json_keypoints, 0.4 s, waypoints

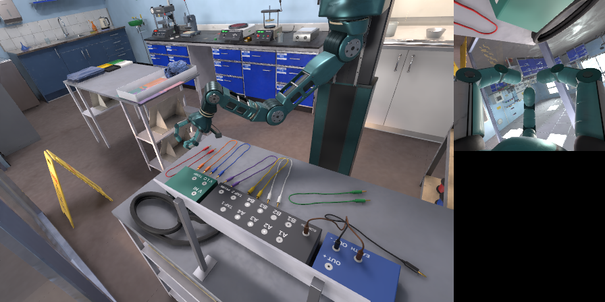R 595 -413 995, 74 -35 -58, 67 28 68, 24, tips 0 -21 136, 18 10 137, -17 10 137. Base. Camera 1043 224 1503, -59 -54 -60, -59 79 -12
{"arm": {"points": [506.3, -371.6, 1065.1, 579.7, -419.5, 980.3, 609.6, -407.0, 1010.7], "thumb": [0.0, -20.7, 136.0], "index": [17.9, 10.3, 137.0], "middle": [-17.4, 10.1, 136.9]}, "base": [0.0, 0.0, 0.000]}

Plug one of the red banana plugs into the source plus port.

{"arm": {"points": [512.6, -383.3, 1069.9, 572.5, -407.1, 966.3, 600.4, -378.4, 985.4], "index": [18.2, 10.0, 137.0], "middle": [-17.5, 10.2, 136.8]}, "base": [-0.1, 0.0, 0.000]}
